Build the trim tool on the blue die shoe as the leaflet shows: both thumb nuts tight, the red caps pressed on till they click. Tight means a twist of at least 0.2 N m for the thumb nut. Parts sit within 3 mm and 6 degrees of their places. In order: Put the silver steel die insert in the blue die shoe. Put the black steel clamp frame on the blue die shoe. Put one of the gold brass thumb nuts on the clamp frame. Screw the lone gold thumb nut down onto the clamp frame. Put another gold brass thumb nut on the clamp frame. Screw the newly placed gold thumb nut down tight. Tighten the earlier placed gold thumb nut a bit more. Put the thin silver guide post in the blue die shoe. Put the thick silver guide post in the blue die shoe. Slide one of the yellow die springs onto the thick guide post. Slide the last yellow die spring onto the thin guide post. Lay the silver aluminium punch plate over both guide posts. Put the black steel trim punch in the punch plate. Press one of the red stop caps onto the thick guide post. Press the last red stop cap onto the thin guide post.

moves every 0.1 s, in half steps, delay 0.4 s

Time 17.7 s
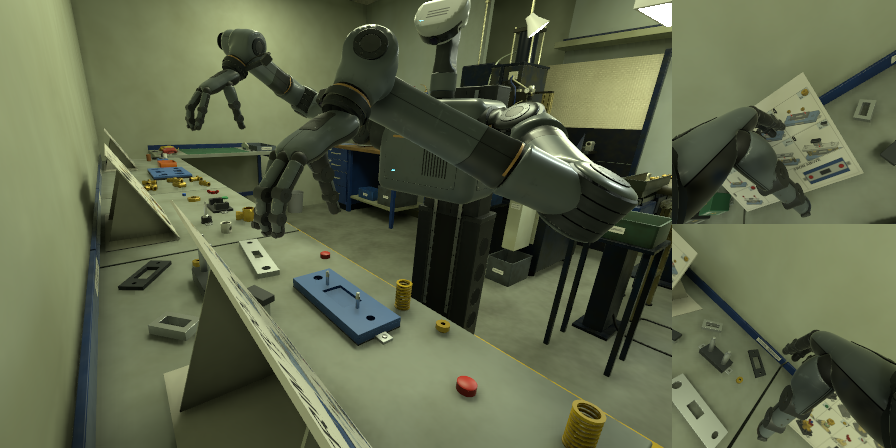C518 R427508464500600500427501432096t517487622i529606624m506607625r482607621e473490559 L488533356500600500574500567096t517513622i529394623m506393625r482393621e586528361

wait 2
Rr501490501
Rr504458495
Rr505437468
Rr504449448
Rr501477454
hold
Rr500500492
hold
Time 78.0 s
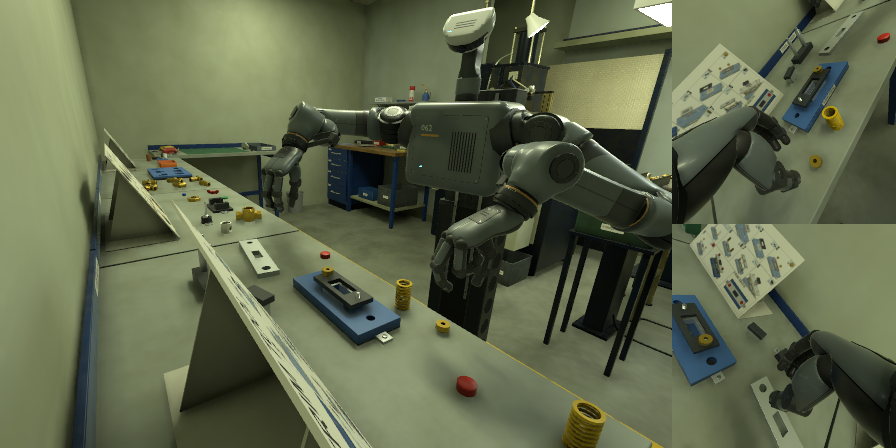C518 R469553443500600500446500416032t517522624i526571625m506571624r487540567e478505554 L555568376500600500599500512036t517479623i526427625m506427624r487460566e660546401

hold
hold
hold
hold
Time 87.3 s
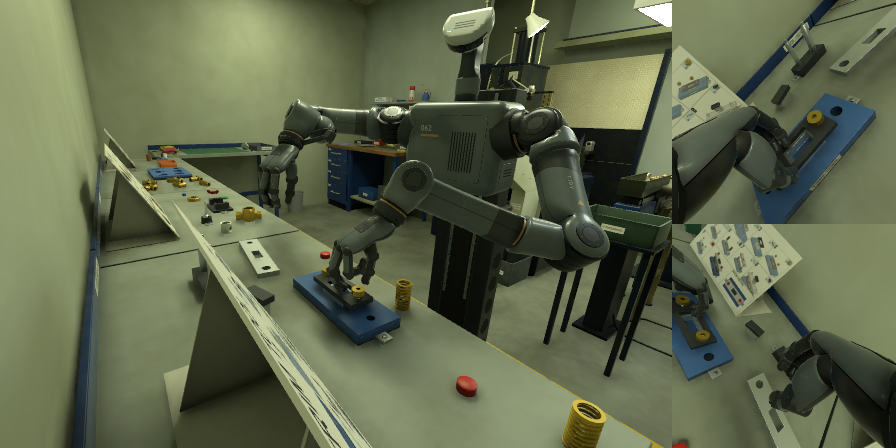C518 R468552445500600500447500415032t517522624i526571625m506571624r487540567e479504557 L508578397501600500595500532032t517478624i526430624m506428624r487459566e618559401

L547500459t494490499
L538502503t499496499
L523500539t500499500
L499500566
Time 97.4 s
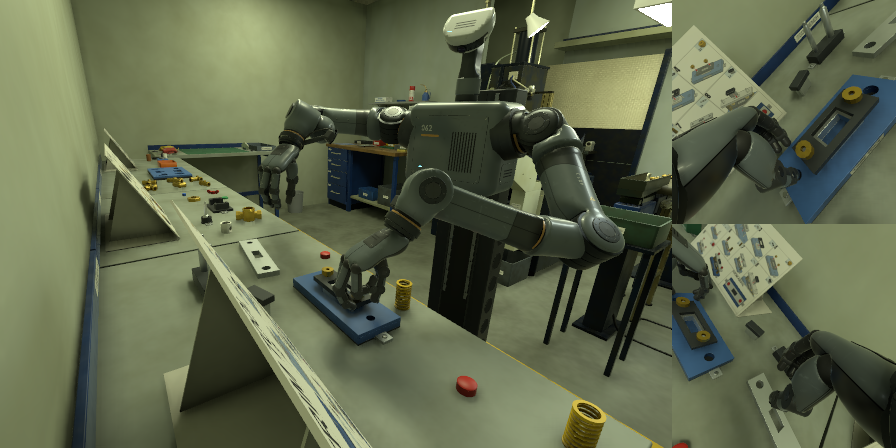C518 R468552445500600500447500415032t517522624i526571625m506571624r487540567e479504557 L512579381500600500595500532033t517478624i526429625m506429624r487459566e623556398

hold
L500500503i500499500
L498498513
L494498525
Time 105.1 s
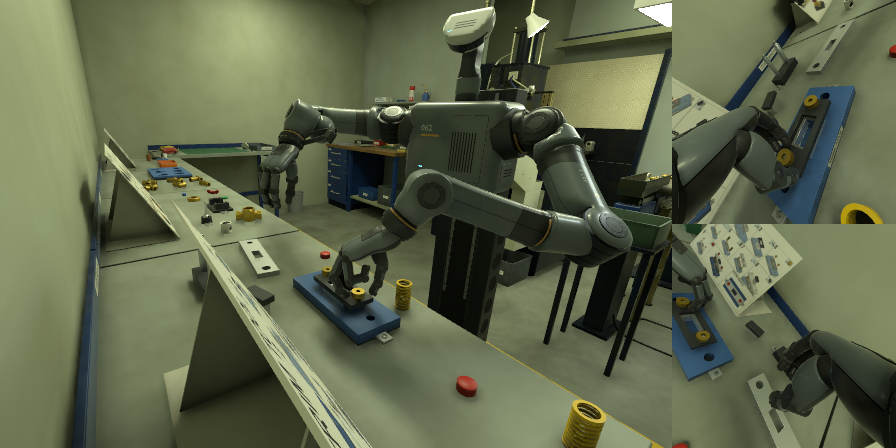C518 R468552445500600500447500415032t517522624i526571625m506571624r487540567e479504557 L512579389499600500600501497034t517478623i526429624m506427624r487459562e623554396

hold
L501500499499492499500i500501500
L503500497499478499500
L503500500500460500500
L500500503500444500500
L497500506500434500500
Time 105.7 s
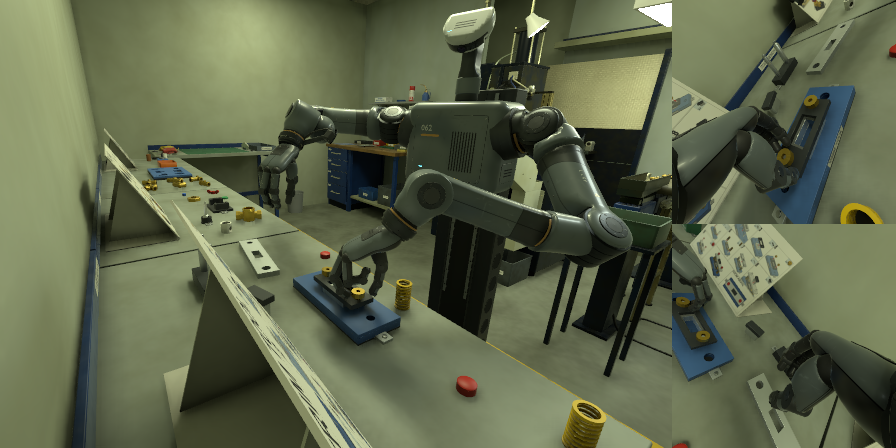C518 R468552445500600500447500415032t517522624i526571625m506571624r487540567e479504557 L512579389499600500600501497034t517478623i526428624m506428624r487460566e623554396

L497498506499432501500
L498500504497432500500
L497500503499432499500
L497500503500432500500
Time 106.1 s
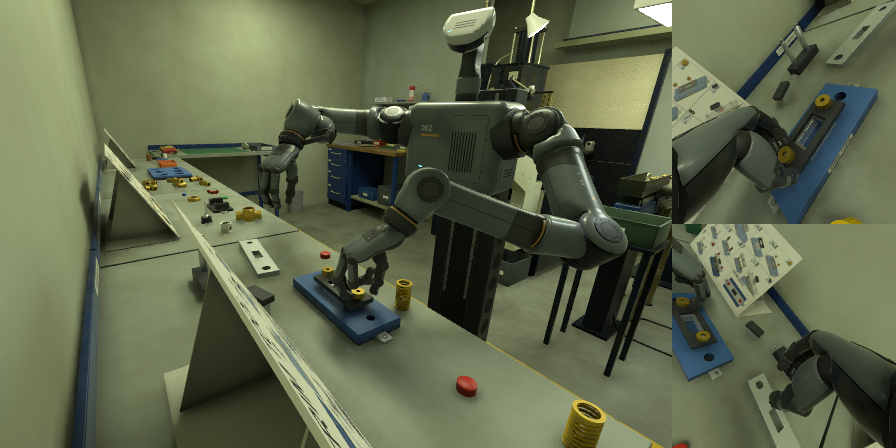C518 R468552445500600500447500415032t517522624i526571625m506571624r487540567e479504557 L512579389500600500597500525033t517478623i526429624m506428624r487460566e622557399

L499500501499432499500e447510522
L497500500499432499500
L497500500499434499500
L499500501499446499500
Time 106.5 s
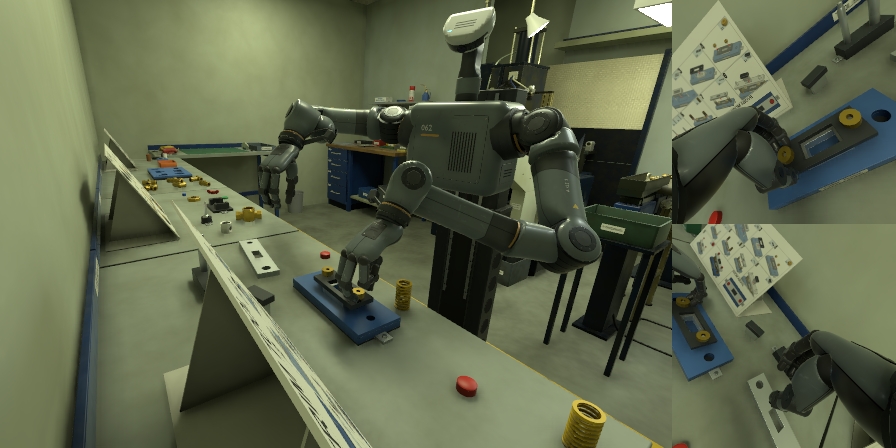C518 R468552445500600500447500415032t517522624i526571625m506571624r487540567e479504557 L512579390500600501572500569033t517478623i526429624m506428624r487460566e616562404

L499500501499464499500
L500500500499482499500
L500500500500494500500
hold
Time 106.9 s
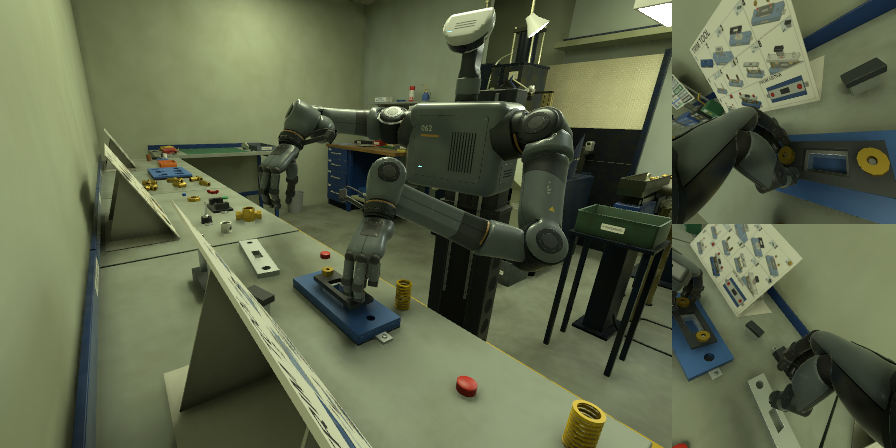C518 R468552445500600500447500415032t517522624i526571625m506571624r487540567e479504557 L512579390500600501529499596033t517478623i526429624m506428624r487460566e604564410

hold
hold
Lt500498500m500501500
L499500499t501490498i500504499m500504499r500500499
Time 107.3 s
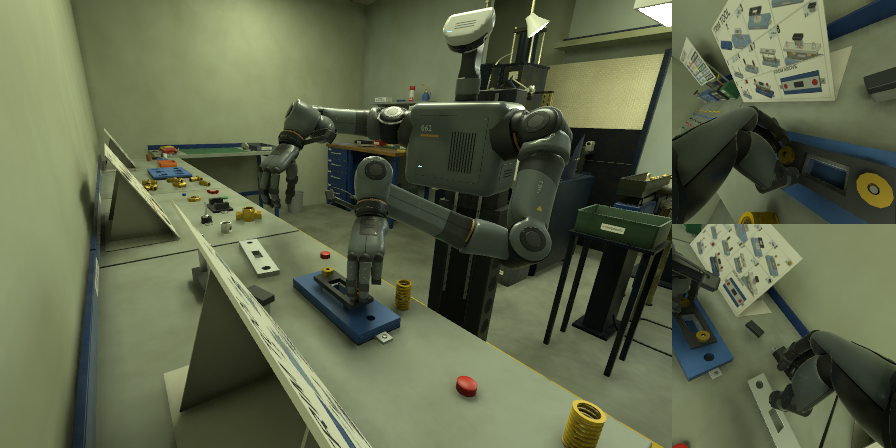C518 R468552445500600500447500415032t517522624i526571625m506571624r487540567e479504557 L511579390500600500512500599033t517478623i526429624m506428624r487460566e599564413

Lt500496500i500504500m500504500r500500501
Lt500492500i499509500m500509500r500500501
Lt500497500i500501500m500502500r500500501
Lt501484495i500506498m500507497r500500497
Lt503473488i499512495m500512493
Lt504471486i499515495m500515493r500500497
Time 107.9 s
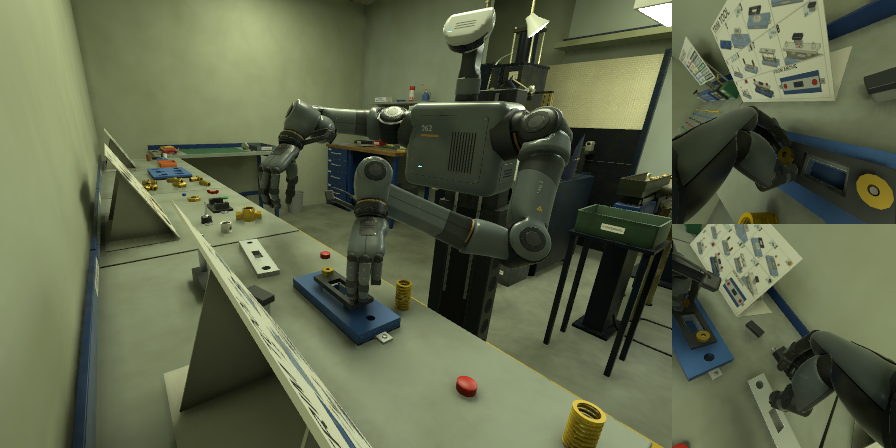C518 R468552445500600500447500415032t517522624i526571625m506571624r487540567e479504557 L511579390500600500512500599026t517473623i526430624m506431624r487460566e599564413

Lt504470487i499518495m500518493r500500497
Lt504471487r500500497
Lr500500497
Lr500500497
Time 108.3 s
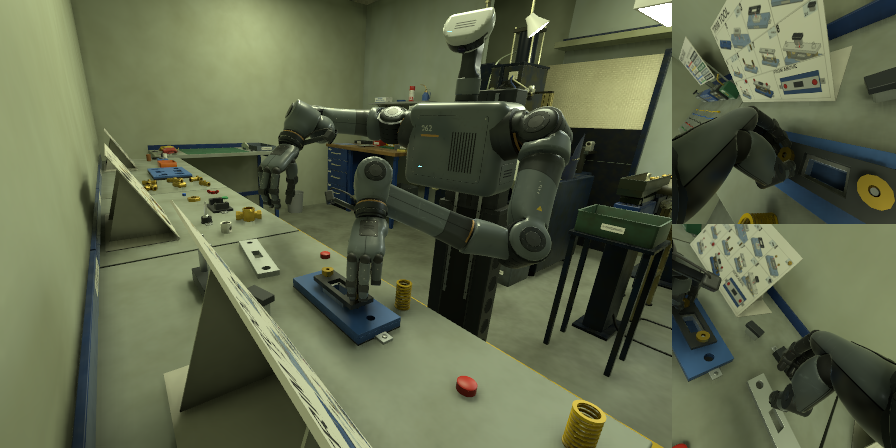C518 R468552445500600500447500415032t517522624i526571625m506571624r487540567e479504557 L511579390500600500512500599017t517467622i525433624m506433624r487460565e599564413

L501500501500502500500
L501500501500514500500r500499497
L501500501500526500500
L503500503500532500500e529496481
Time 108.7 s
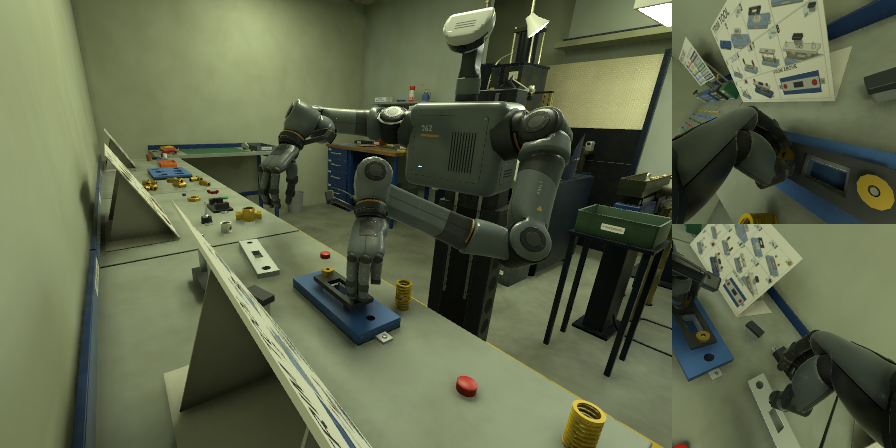C518 R468552444500600500447500415032t517522624i526571625m506571624r487540567e479504557 L511579390500600500512500599016t517467622i525434624m506434624r487460561e599564413

L503500503500532500500t504470486i499517494r500499499
L503500503501532499500t503474489i499516495m500514494
L501498504501534499500t503470486i499518494m500516493r500499499
L501498504500534500500
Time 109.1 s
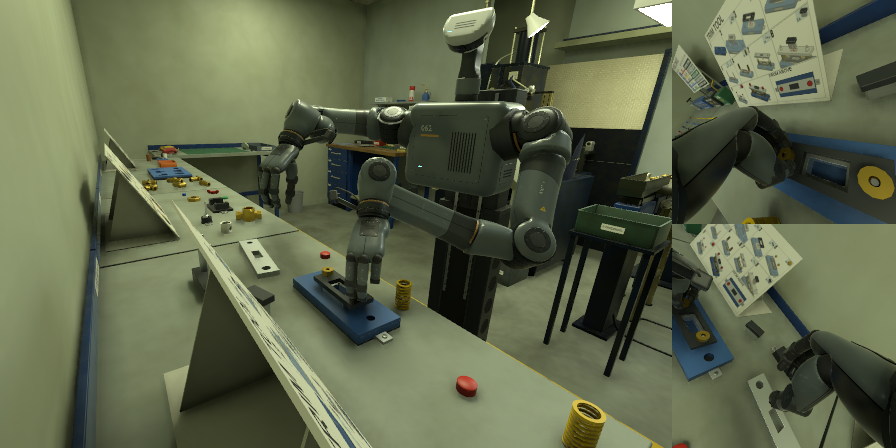C518 R468552445500600500447500415032t517522624i526571625m506571624r487540567e479504557 L511579390500600500522500597016t517467622i525434624m506435624r487459558e602564411

L501500501500532500500
L501498501501532501500
L500498503503534500500
L500498503501534499500
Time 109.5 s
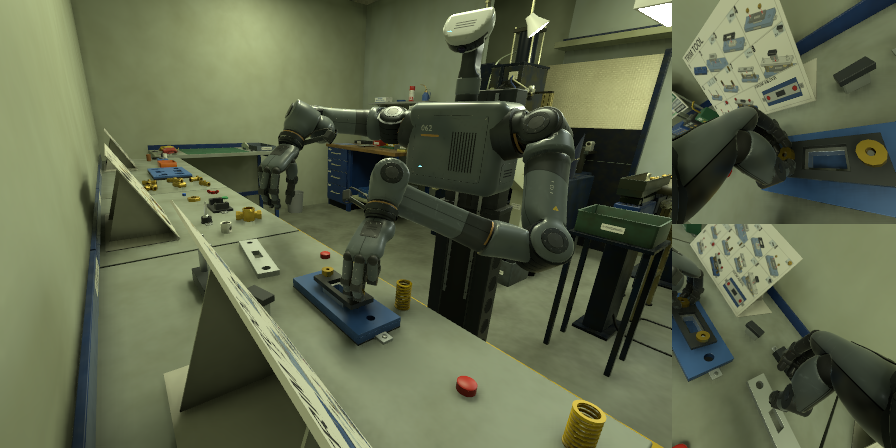C518 R468552444500600500447500415032t517522624i526571625m506571624r487540567e479504557 L512579390500600500545500589016t518466622i525434624m506435624r487458557e608564408

L501498501500532500500
L501498501500532500500
L500498503500534500500
L500498503501534501500e522486482
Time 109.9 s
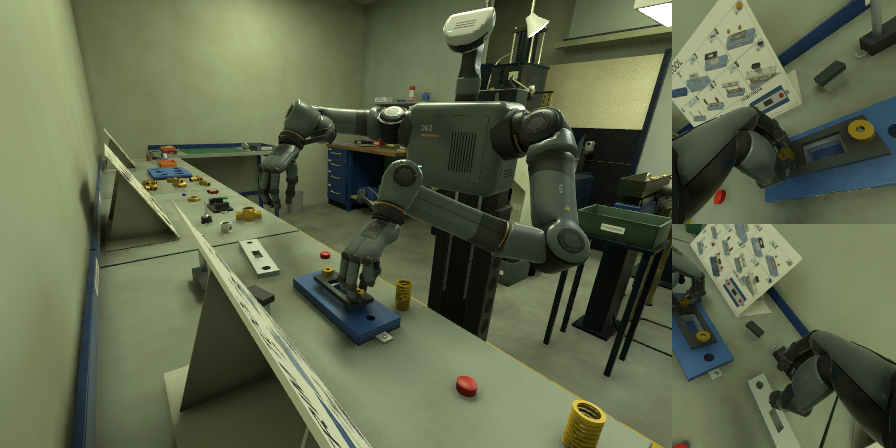C518 R468552444500600500447500415032t517522624i526571625m506571624r487540567e479504557 L512579390500600500566500575016t518466622i525434624m506435624r486458556e614563405

L501498501501534501500
L501498501501534499500
L501498501501532499500
L501498501500524500500
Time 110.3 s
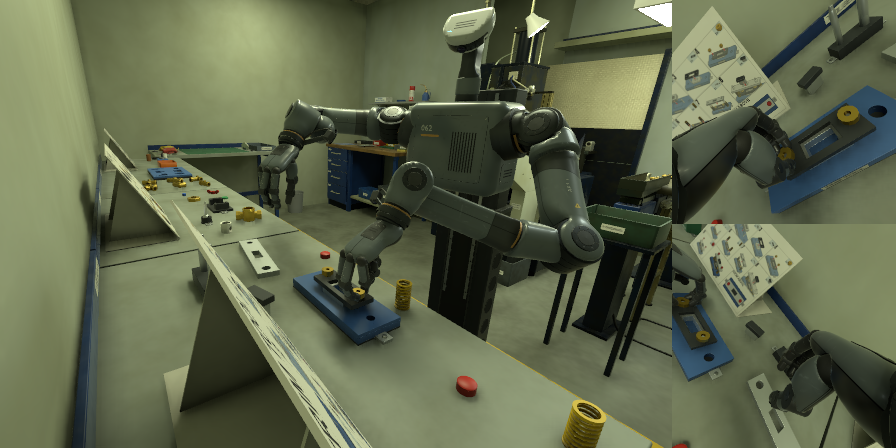C518 R468552444500600500447500415032t517522624i526571625m506571624r487540567e479504557 L512579389500600499582500557016t518466622i525434624m506435624r486458556e618561402

L500498503500516500500
L500498503500512500500t501471486
L501498501500512500500
L501498501500512500500
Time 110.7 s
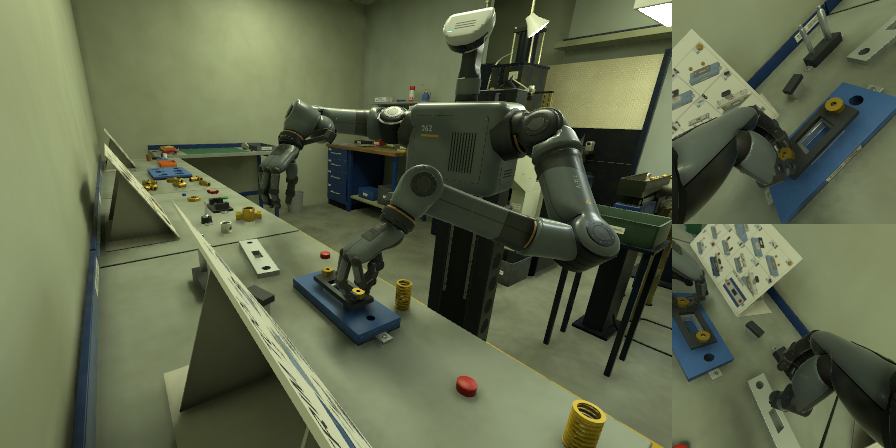C518 R468552444500600500447500415032t517522624i526571625m506571624r487540567e479504557 L512579389500600500593500535016t519466622i525434624m506435624r486458556e621558399

L501498501501510499500
L501498501501510499500
L501498501500512500500t500471486
L501498501500512500500
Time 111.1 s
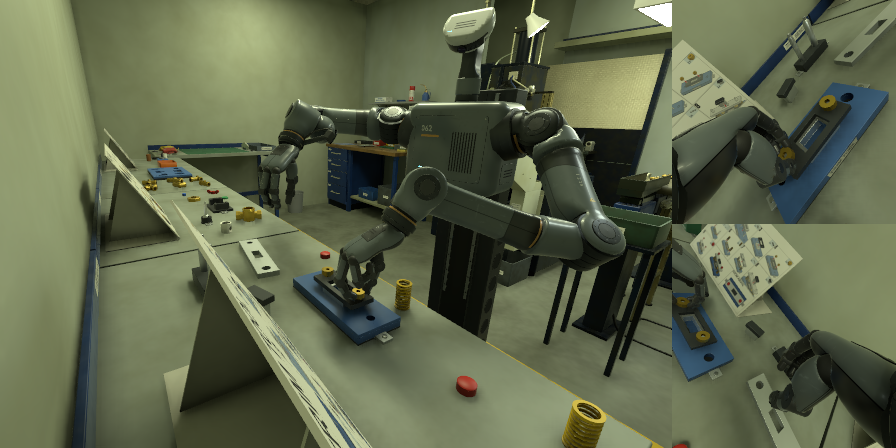C518 R468552444500600500447500415032t517522624i526571625m506571624r487540567e479504557 L512579389500600500597500526015t519466622i525434624m506435624r486458556e622557398

L501500501500512500500
L501500501500512500500
L503498500501512499500
L503498500501512499500
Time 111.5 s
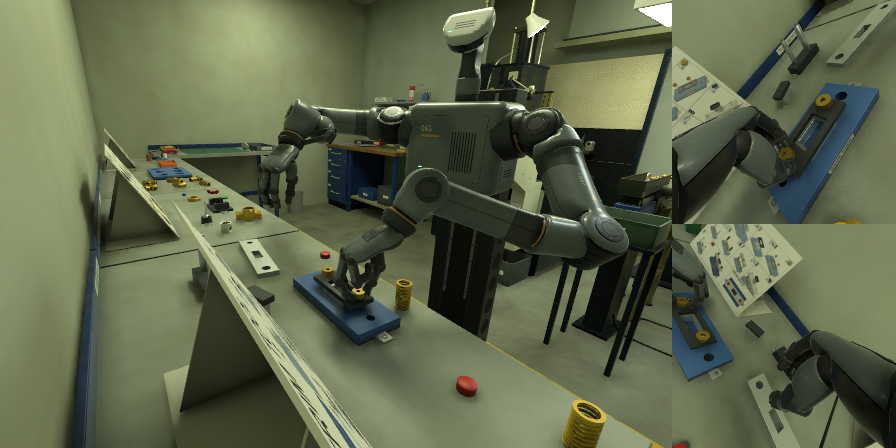C518 R468552444500600500447500415032t517522624i526571625m506571624r487540567e479504557 L512579389500600500598500518015t519466622i525434624m506435624r486458556e623556397

L501500501500512500500t499471486i499519493
L501498501500496500500
hold
hold
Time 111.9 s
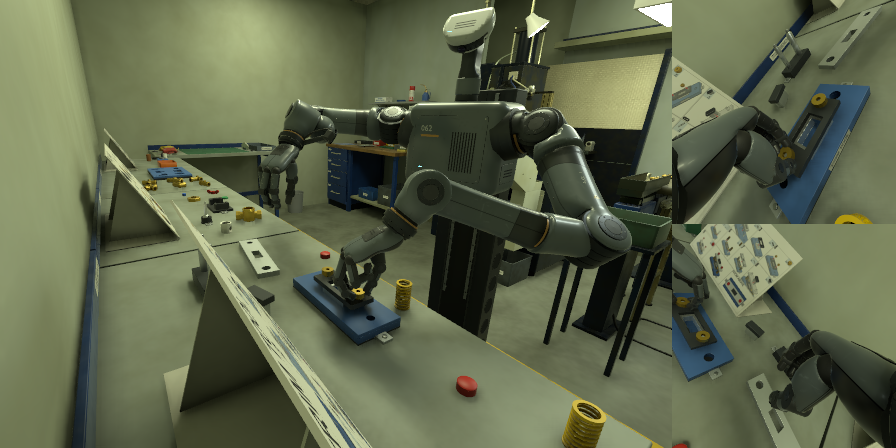C518 R468552444500600500447500415032t517522624i526571625m506571624r487540567e479504557 L512579389500600500600500510015t519466622i525433624m506435624r486458556e623555396

hold
hold
L503498500500514500500t499471487
L503498500500526500500
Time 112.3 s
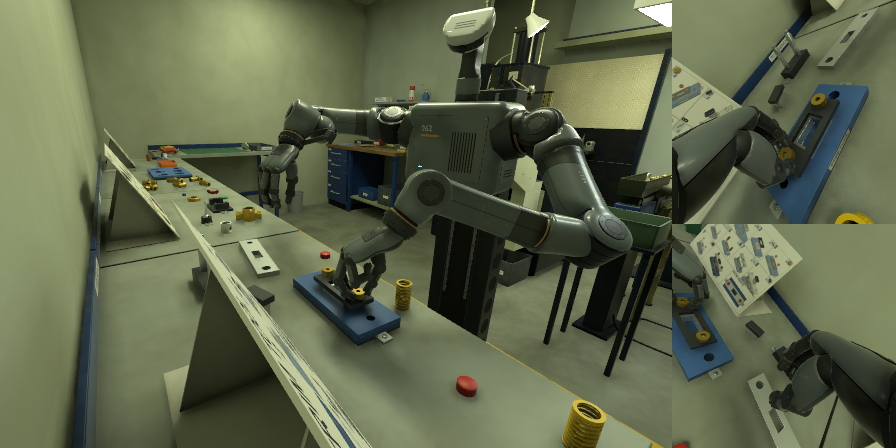C518 R468552445500600500447500415032t517522624i526571625m506571624r487540567e479504557 L512579389500600500600500510015t518466622i525433624m506435624r486458556e623555396

L503498500500520500500
hold
hold
L501498501499512499500
